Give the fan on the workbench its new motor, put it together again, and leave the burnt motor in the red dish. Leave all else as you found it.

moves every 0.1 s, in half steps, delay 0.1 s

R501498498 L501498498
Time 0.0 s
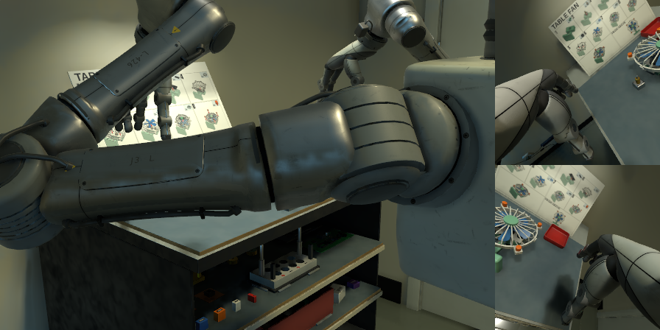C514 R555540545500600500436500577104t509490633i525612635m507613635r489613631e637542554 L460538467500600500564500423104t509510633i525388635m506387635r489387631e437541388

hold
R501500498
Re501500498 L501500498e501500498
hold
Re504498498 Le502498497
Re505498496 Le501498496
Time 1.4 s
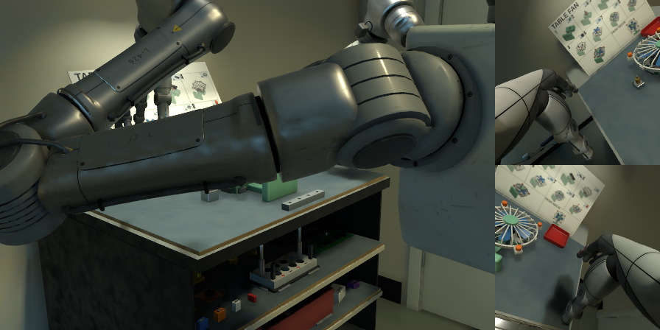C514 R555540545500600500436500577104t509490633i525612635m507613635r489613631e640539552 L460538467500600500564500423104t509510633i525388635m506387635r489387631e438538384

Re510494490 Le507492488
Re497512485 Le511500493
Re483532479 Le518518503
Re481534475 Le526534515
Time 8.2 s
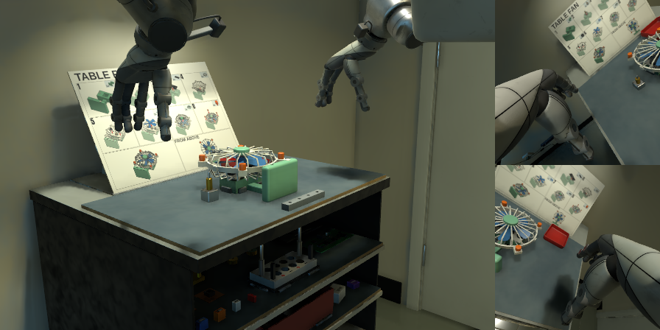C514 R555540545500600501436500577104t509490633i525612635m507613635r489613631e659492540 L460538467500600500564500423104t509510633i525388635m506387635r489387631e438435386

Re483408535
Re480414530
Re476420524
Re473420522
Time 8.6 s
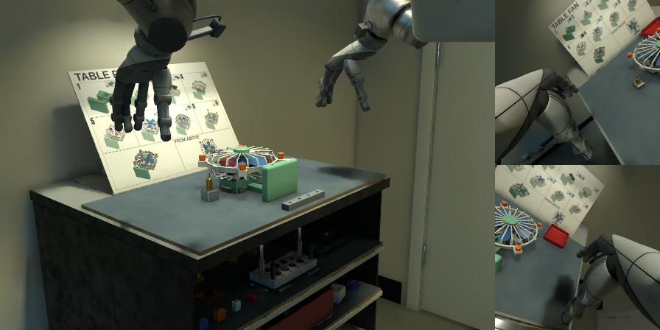C514 R555540545500600500436500577104t509490633i525612635m507613635r489613631e656473548 L461538467500600500564500423104t509510633i525388635m506387635r489387631e438435386

Re465424519
Re465428516
Re462426513
Re459428511
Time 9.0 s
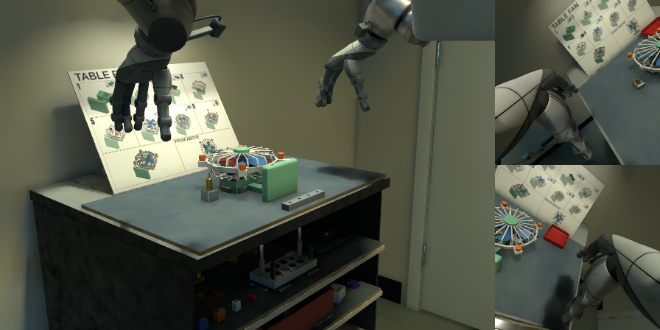C514 R555540545500600500436500577104t509490633i525612635m507613635r489613631e650457552 L461538467500600500564500423104t509510633i525388635m506387635r489387631e438435386

Re455430509
Re451434505
Re465454503
hold
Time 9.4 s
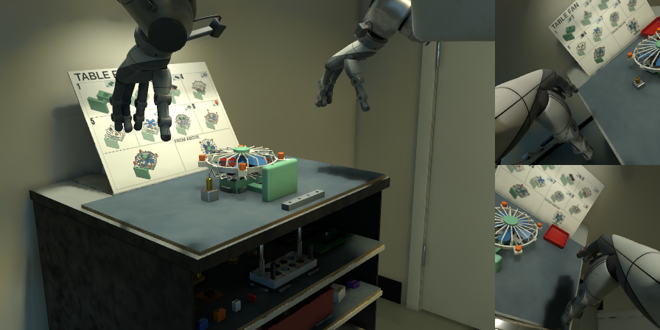C514 R555540545500600500436500577104t509490633i525612635m507613635r489613631e641442553 L461538467500600500564500423104t509510633i525388635m506387635r489387631e438435386

hold
hold
hold
Li498500500m499510500r500504501
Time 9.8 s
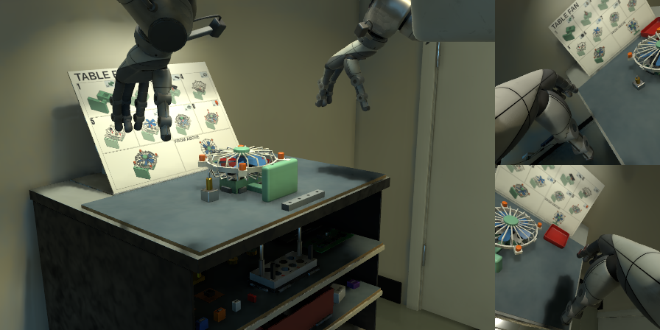C514 R555540545500600500436500577104t509490633i525612635m507613635r489613631e640440553 L461538467500600500564500423104t509510633i525388635m506387635r489387631e438435386

Li495500500m499537491r499525499
Li493500500m499558467r499561478
Li494500500m501550450r500562450
Lm501526461r502537445
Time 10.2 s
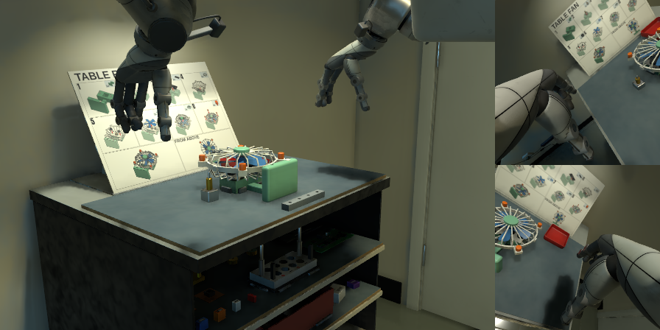C514 R555540545500600500436500577104t509490633i525612635m507613635r489613631e640440553 L460538467500600500564500423081t509510633i519388635m506439614r487435620e438435386

Lm501507482r502509464
Lm501502493
Lm500500495r500500496
hold
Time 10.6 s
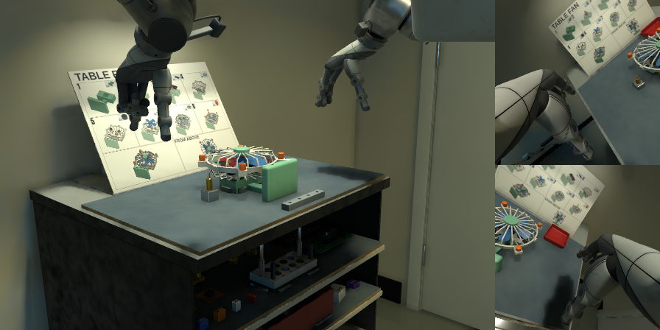C514 R555540545500600500436500577104t509490633i525612635m507613635r489613631e640440553 L461538467500600500564500423073t509510633i517388634m507453583r490456572e438435386

Ri499500500m500496500
Ri497500500m499475496r499483501
Ri494500500m499446477r499454491
Ri493500499m500444458r500435460
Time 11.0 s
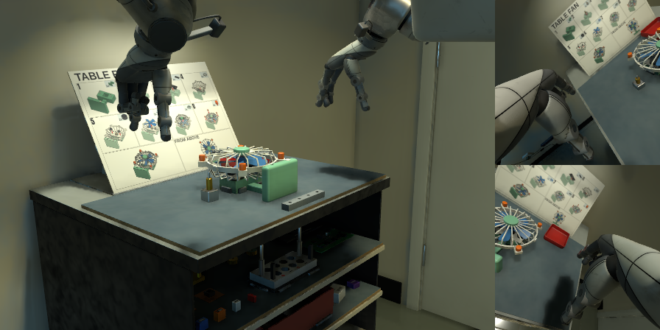C514 R555540545500600500436500577098t509490633i523612635m506595633r488602632e640440553 L461538467500600500564500423073t509510633i517388634m507453581r489456572e438435386

Rm501466455r501452443
Rm501488473r502480454
Rm501497490
Rm500499494r500500494
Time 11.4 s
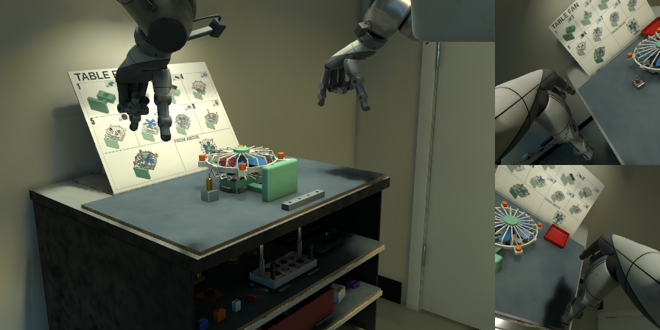C514 R555540545500600500436500577074t509490633i517612634m506548586r489543575e640440553 L461538467500600500564500423073t509510633i517388634m507453581r489456572e438435386

hold
R488502499500494500500t501505501i500491502
R465508503500484500500t501509501i499488502r500500499
R435516508500474500500t502511500i500486501
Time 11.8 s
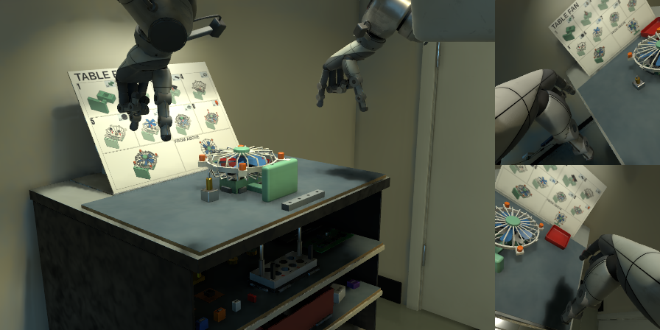C514 R553541545500600500434500575068t509493634i517607635m506548581r489543572e639440554 L461538466500600500564500423073t509510633i517388634m507453581r489456572e438435386

R409522510500466500500t502510500i500489498e427510509
R393524511502460501500t502509499i500490495e414512507
R385526512500458503500t502510495i500491492e409514503
R385526512500456503500t503510492i500491490
